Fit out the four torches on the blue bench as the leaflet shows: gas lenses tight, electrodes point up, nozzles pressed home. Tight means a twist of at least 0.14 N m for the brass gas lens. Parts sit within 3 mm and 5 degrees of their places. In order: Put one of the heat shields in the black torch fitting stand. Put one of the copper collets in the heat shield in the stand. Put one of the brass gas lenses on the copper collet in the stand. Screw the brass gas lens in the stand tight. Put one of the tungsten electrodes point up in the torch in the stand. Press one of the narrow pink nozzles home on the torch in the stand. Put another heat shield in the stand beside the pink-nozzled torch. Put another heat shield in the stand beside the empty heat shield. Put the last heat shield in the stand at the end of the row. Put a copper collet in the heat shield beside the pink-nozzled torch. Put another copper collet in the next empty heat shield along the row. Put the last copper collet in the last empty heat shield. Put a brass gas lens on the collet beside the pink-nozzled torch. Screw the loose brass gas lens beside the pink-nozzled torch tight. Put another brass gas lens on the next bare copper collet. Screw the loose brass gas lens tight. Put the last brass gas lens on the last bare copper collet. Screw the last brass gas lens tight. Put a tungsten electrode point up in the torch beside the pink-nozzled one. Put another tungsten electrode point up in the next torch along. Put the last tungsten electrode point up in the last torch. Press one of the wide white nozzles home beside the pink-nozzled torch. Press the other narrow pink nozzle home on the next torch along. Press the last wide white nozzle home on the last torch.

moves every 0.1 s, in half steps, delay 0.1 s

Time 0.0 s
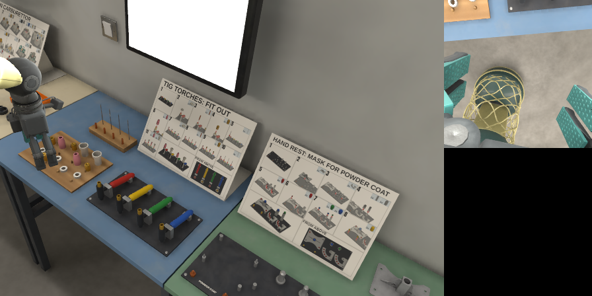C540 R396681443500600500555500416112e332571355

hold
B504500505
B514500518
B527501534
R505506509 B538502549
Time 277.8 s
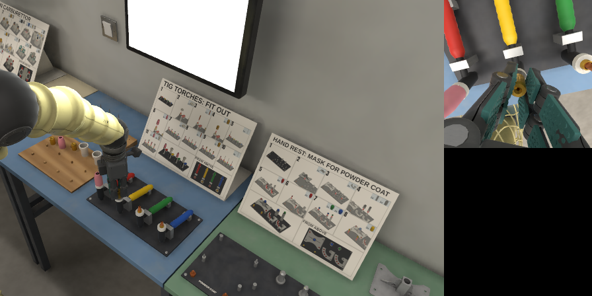C540 R440728456499600500535500406014e423590368

R498498501500564500500
R498498501500562500500
R498498501500562500500
R498498501500564500500
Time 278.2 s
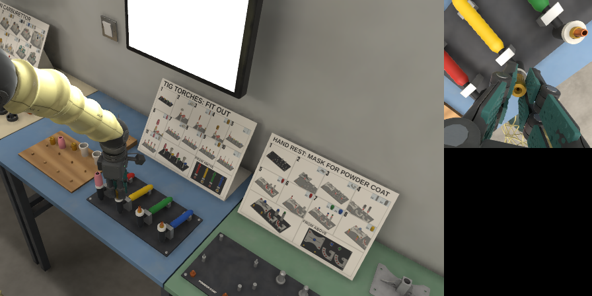C540 R440728456499600500487500401014e413584378

R498498501500564500500
R498498501500566500500
R498498501500566500500
R498498501500568500500
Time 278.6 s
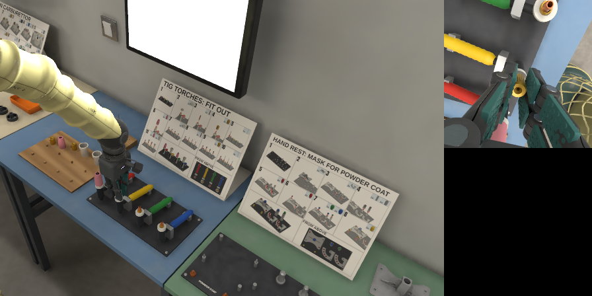C540 R440728456499600501441500419014e402579388

R498498501500568500500
R498498501498568501500
R498498501498568501500
R498498501499570498500
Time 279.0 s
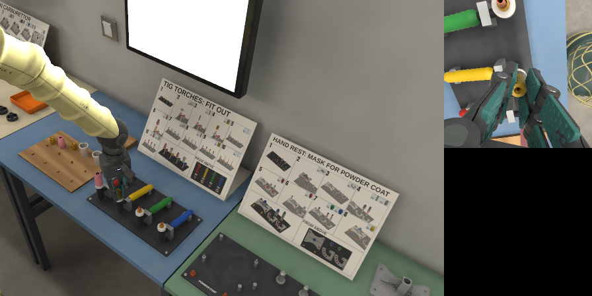C540 R440728456499600501408500460014e392576399

R498498501499568498500
R500498500498566501500
R500498500498566501500
R498498501499566498500
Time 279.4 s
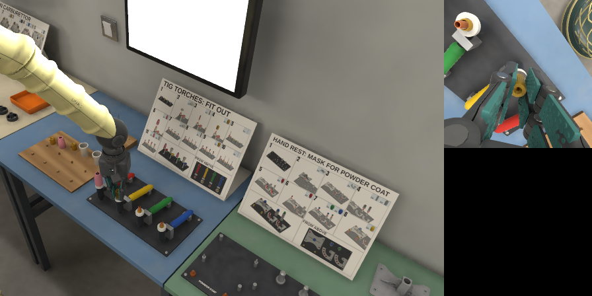C540 R440728456500600501401500511014e382576410

R498498501500566500500
R498498501498564501500
R498500501498564501500
R498498501500554500500
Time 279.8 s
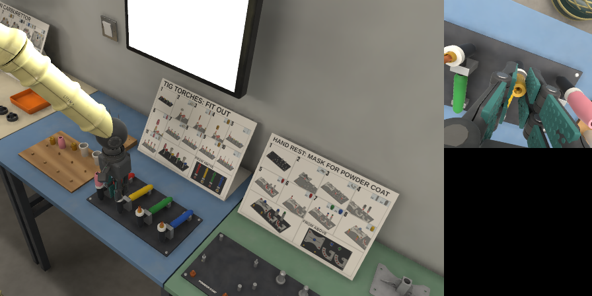C540 R440728456500600501418500558014e372577422

R498498501498528501500
hold
hold
R500500500500500500515
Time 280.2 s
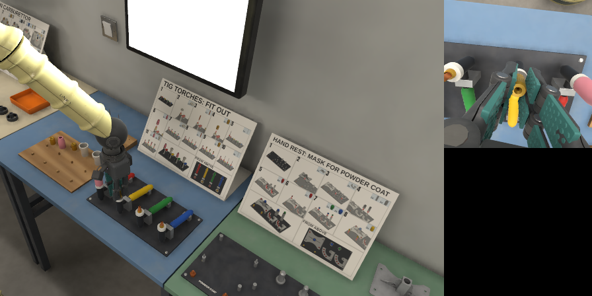C540 R440728456500600500431500573014e367579428

R498500501500500500509
hold
hold
hold
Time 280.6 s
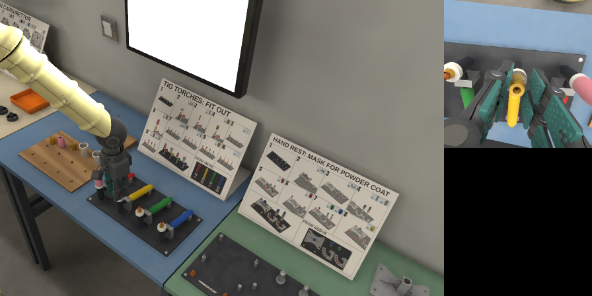C540 R440728457500600500431500573023e367579428

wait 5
R500498500
hold
hold
hold
R500500500500490500500
R499500498500466500500
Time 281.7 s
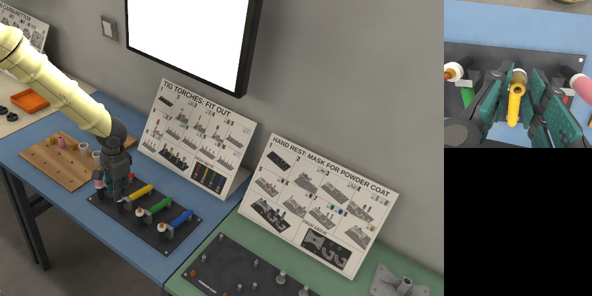C540 R440728456500600500431500573023e367579428

R499500498500446500500
R500500500500440500500
R500500500500440500500
R498500501500440500500
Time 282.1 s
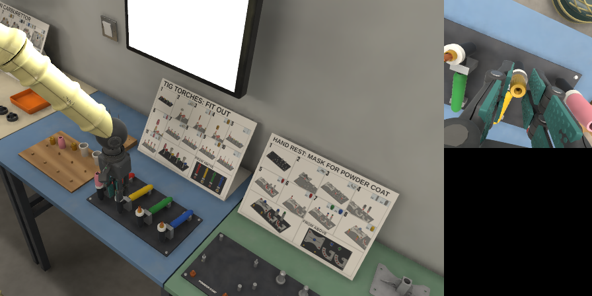C540 R440728456500600500411500545023e372577421

R500498500500440500500
R500498500500440500500
R498500501500440500500
R498500501500440500500
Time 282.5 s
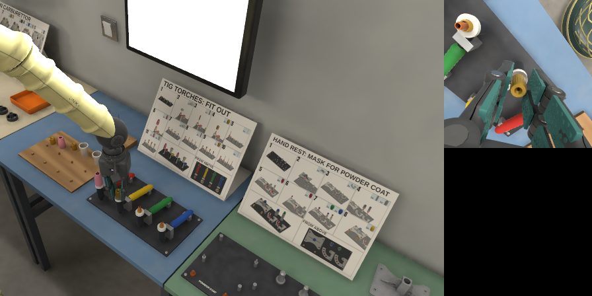C540 R440728456500600500400500500023e380576413

R500500500500440500500
R500500500500440500500
R500500500500440500500
R500498500500440500500
